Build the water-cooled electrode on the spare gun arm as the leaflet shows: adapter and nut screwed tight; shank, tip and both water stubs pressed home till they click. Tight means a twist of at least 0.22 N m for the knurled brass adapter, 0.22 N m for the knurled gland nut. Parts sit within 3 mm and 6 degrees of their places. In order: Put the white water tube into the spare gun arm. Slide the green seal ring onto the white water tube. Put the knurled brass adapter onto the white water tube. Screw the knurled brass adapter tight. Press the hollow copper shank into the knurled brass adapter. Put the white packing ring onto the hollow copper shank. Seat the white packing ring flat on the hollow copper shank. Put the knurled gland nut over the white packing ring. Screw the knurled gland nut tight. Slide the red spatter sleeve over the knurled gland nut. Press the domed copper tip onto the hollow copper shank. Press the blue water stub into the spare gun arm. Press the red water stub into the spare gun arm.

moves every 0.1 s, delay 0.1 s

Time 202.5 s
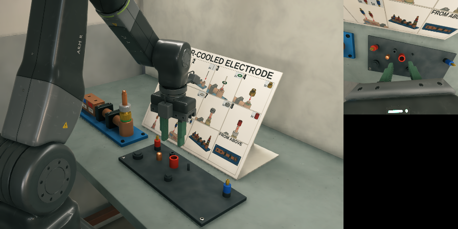C526 R500618459500600500582500443041e460487416

R500513499
R499504499
hold
hold
hold
hold
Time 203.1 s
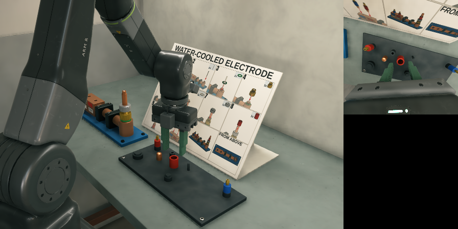C526 R500625458500600500586500448041e463490421

hold
R499499500
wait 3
R500508499
R500517499
R501521500
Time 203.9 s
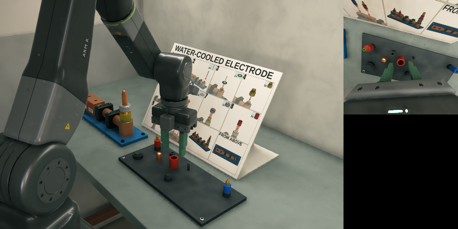C526 R500627458500600500586500448041e464491422

R502520499
R501512499
R500503499
hold
hold
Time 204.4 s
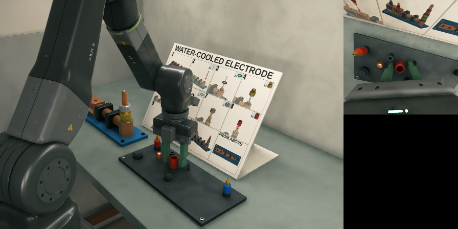C526 R501634458500600500586500448041e467495428

R500499499500500500460
hold
hold
hold
hold
hold
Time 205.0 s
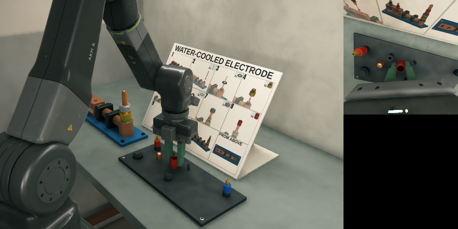C526 R501634458500600500586500448023e467495428

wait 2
R498487501500501500500
R495474504500503500500
R489467511500504499500
R483465519500505500500
R478467526500506500500
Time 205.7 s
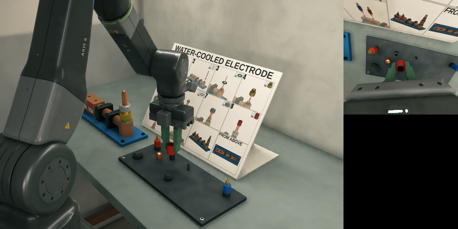C526 R498623462501600500583499444023e462490422

R476471531500506500500
R473473533500506501500
R470473533500506501500
R470474533500506500500
R471476534501506500500
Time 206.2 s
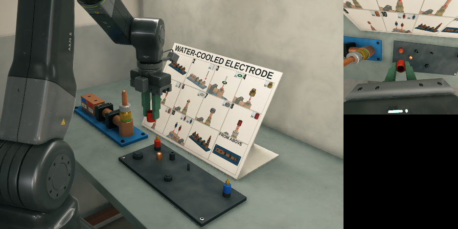C526 R483607479501600499576499435023e451487419

R472476534501506501500
R474475533500505501500
R475474532500505500500
R476476530500506500500
R480486525501505500500
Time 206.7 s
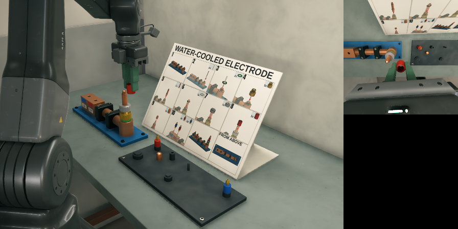C526 R468593498501600499568499427023e444487421

R486497519501505501500
R492509511500504501500
R497515504500503500500
R500511500
hold
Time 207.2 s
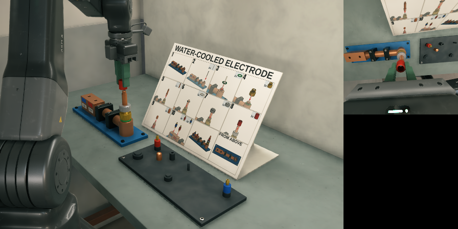C526 R462596505500600499563499422023e442490428

R500499498
hold
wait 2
R501499498
hold
hold
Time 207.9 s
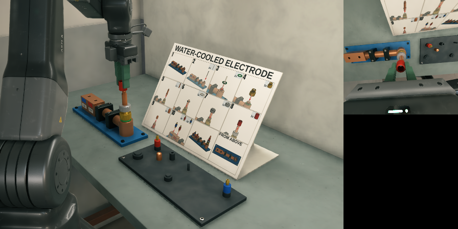C526 R462596505500600499563499422023e442491428

hold
R501504499
R502508498
hold
hold
hold
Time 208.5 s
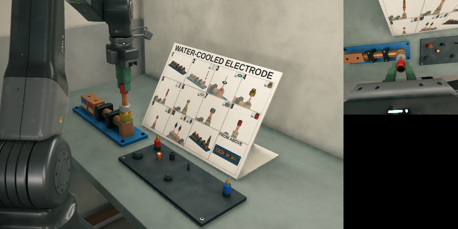C526 R463598505500600499563499422023e442491429

R500500499
hold
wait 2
R501500498
R501501498
R501502498
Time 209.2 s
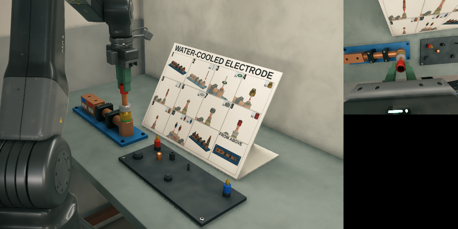C526 R463599505500600499563499422023e442491429

hold
R500501498
hold
R501502498
R501503498
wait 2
R501500497
R500497497
hold
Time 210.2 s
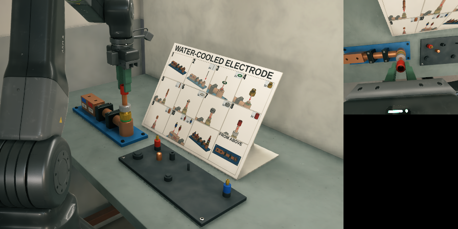C526 R463599505500600500563500422023e442491429

R500497498
hold
hold
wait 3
R500500500
R500501500
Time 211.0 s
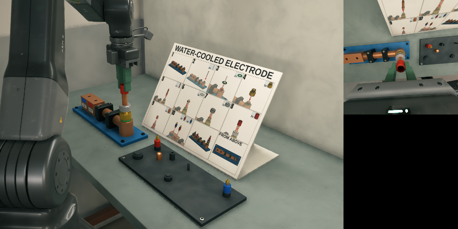C526 R463598505500600499563499422023e442491428

R500502500
R500502499
R500501499
R500502499
hold
R500503499
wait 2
R500500498
R499498498
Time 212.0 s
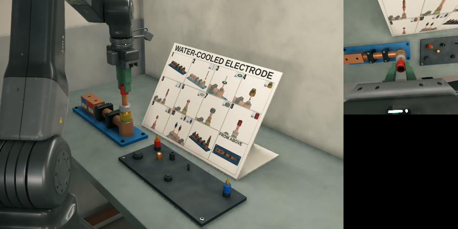C526 R463599505500600499563499422023e442491429

R499497498
hold
hold
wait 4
R500500499
hold
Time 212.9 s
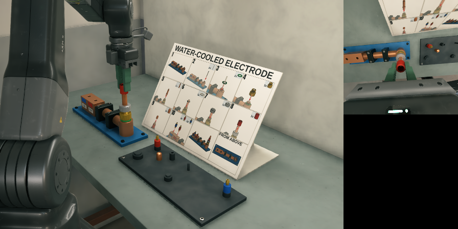C526 R463598505500600499563499422023e442491429

R500501499
hold
R501501499
hold
R501501499
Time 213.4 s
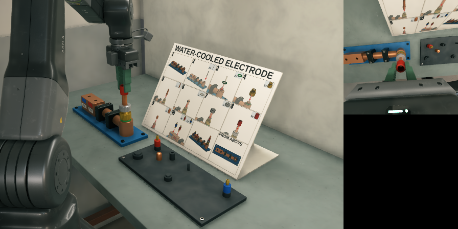C526 R463599505500600499563499422023e442491429

R500501499
hold
hold
hold
R500507498
R500515498
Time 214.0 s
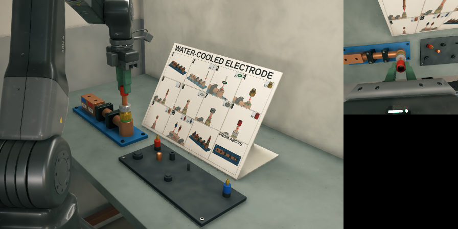C526 R463600505500600499563499422023e442492430

R500519498
R500516499
R500509499
hold
hold
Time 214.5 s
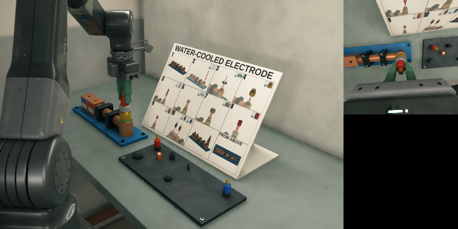C526 R463608505500600499563499422023e442494434

R501500498500500500514
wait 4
R500499499
hold
hold
hold
R500484498
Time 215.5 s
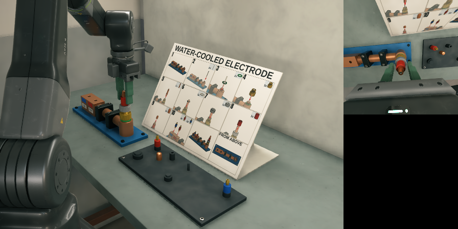C526 R463608505500600499563499422037e443494434

R500470497501500500495
R502462496
R504464494
R509479487500500500505
R514498479
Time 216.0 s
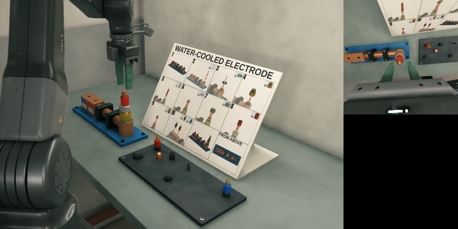C526 R464594504500600500563500422034e442489426

R519513470
R523523464
R524527461
R524528461
R525530461
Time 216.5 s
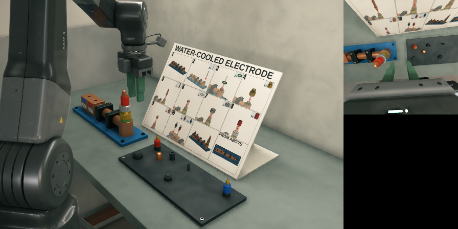C526 R475601488500600500563500422032e447487419

R526532460
R524533463
R521533470
R513530481
R505525491
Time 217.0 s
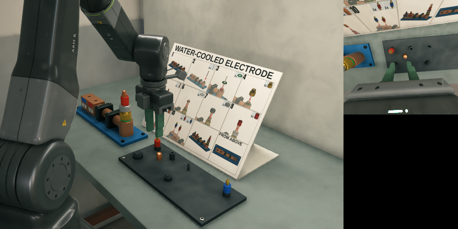C526 R488619469500600500563500422032e455488421

R501513497
hold
R499499499
hold
hold
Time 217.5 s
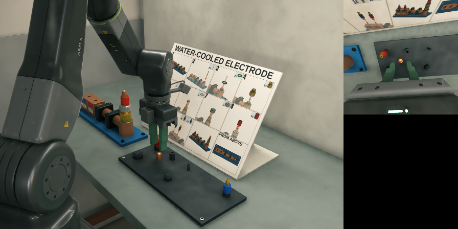C526 R490626467500600500563500422032e457491425

hold
hold
R499500500
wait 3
R502509499
R503518499
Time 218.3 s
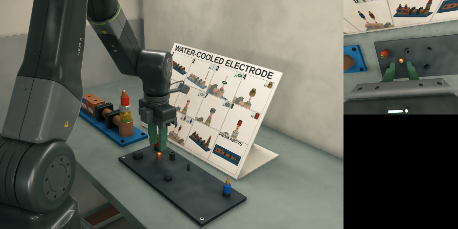C526 R489626467500600500563500422032e457491426

R502519499
R499514500
R499508500
hold
hold
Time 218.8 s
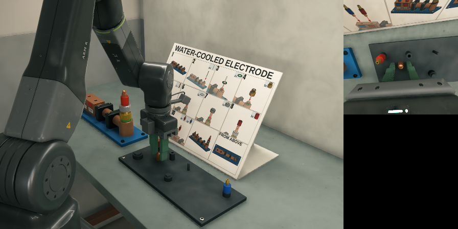C526 R490635467500600500563500422032e460495432

hold
R499499499500500500468
hold
hold
hold
hold
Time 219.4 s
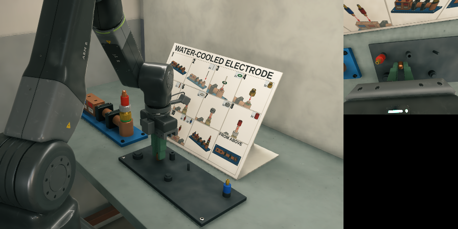C526 R490635467500600500563500422015e460495432

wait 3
R501487499
R500473501
R495463508
R489460516
R483462523
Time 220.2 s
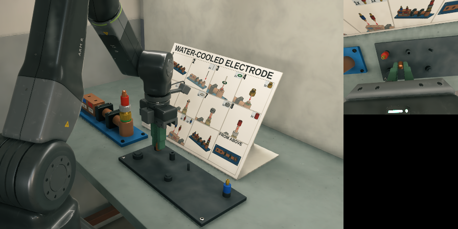C526 R489625469500600500563500422015e457491425

R479466528
R477468531
R476469533
R475469533
R476470532
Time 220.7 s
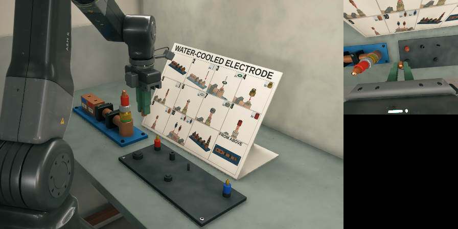C526 R478606484501600500563499422015e448487420

R477471532
R479475531
R482485525
R486496518
R492508510
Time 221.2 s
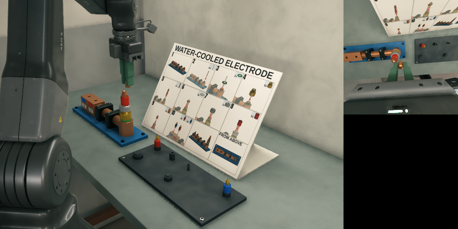C526 R465592501501600500563499422015e443488423

R497514504
R500510500
hold
hold
hold
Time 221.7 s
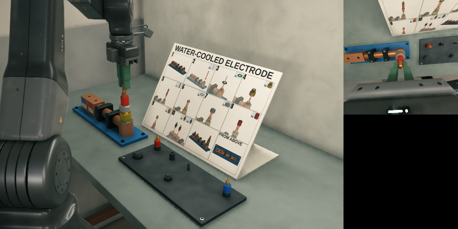C526 R463597505500600500563500422015e442490428

hold
hold
hold
hold
R501499498
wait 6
R498500499
R497501499
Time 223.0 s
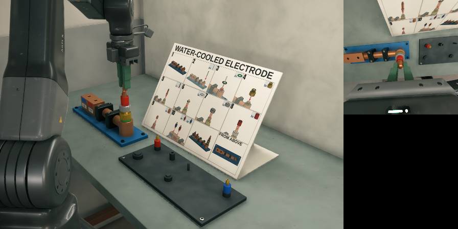C526 R463596504500600500563500422015e442490427

R499503499
R500504499
hold
hold
hold
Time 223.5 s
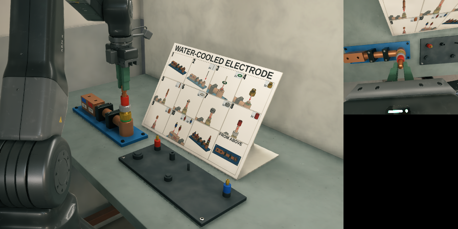C526 R462598505500600500563500422015e442491428

R500503498
R500504498
hold
hold
R500506498
R501509498
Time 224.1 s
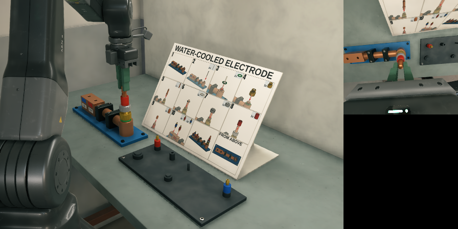C526 R462598505501600500563500422015e442491428

R501511498
R501512498
R501509498
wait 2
R501503498
R502498498
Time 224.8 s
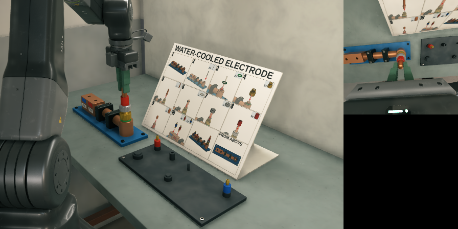C526 R462600505500600501563500422015e442491429

R502497498
R502496498
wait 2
R501496499500500500514
R501496499500500500513
hold
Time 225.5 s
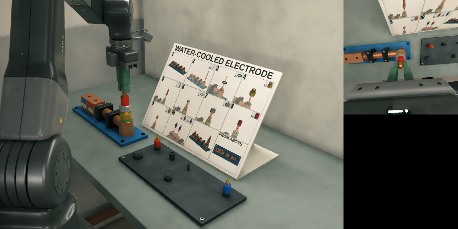C526 R462600505500600500563500422015e442491429

R502496498500500499500
R501497498
hold
hold
hold
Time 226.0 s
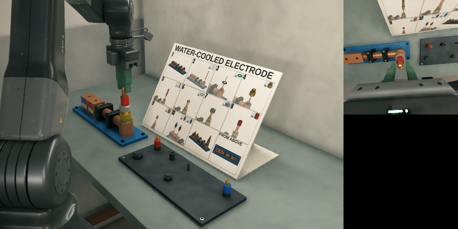C526 R463599505500600500563500422028e442491429

R501486498500500500506
R502474496
R508475490
R514483482
R521495472
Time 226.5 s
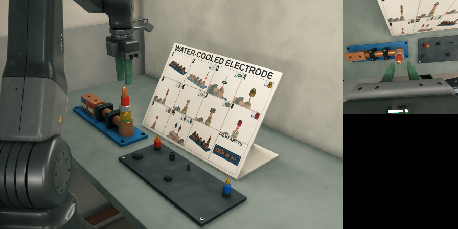C526 R463592504500600500563500422034e443489424

R527506463
R531512460
R532513460
R532513461
R532513463
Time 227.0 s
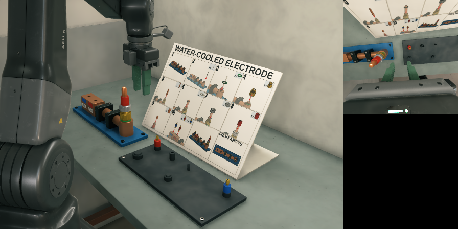C526 R479594485500600500563500422034e448484414

R532514463
R533515462
R532514462
R531513463
R531513462
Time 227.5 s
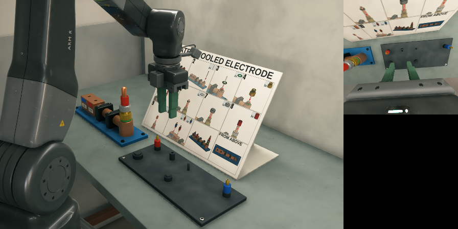C526 R498602465500600500563500422034e455483409

R532512461
R533511462
R533511462
R534512461
R534512461
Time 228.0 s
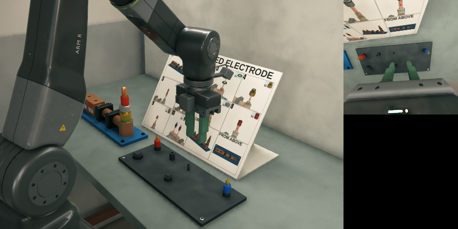C526 R516609444500600500563500422034e464484406

R531513463
R527515467
R518518477
R509518488
R502511496
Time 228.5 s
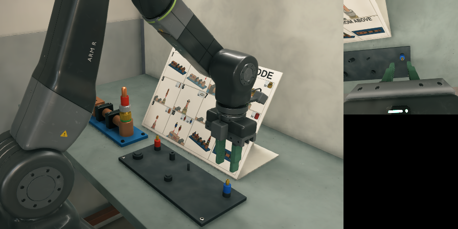C526 R532618426500600500563500422034e477488404

hold
hold
hold
hold
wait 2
R499500501
